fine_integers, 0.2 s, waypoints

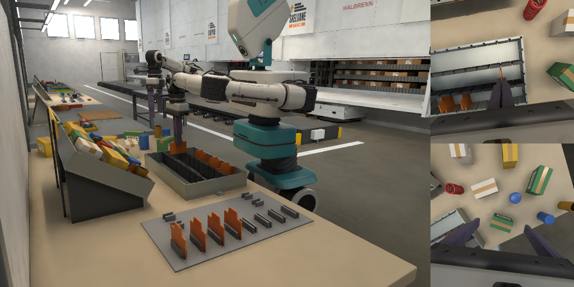R 412 -367 1037, 0 0 -100, -50 -87 0, 128. L 385 -113 949, 0 0 -100, 11 -99 0, 2. Base. Camera 747 1058 1259, -40 -88 -25, -91 41 1
41249,-36722,103741,30343,-8049,1,12800,38544,-11309,94921,-31346,-1803,-8,202,0,0,0

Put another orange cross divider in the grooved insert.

41215,-36636,103817,30342,-8048,3,12800,38726,-11392,94321,-31346,-1810,-5,2,33,0,-5
